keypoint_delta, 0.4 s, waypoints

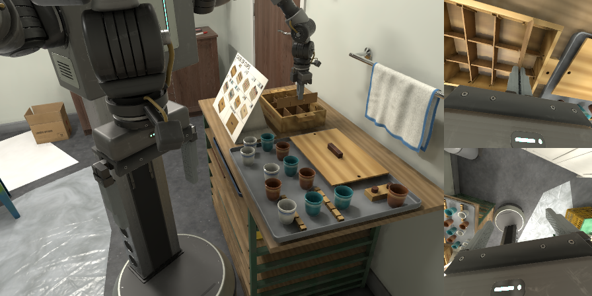R -108 287 347, 0 100 0, -70 0 -72, 110. L 308 587 1337, 0 100 0, 24 0 -97, 2. Base. Camera 718, -3 53 85, 100 7 0

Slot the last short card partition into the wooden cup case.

R500500500 L500505503499501503501501495 B500500500
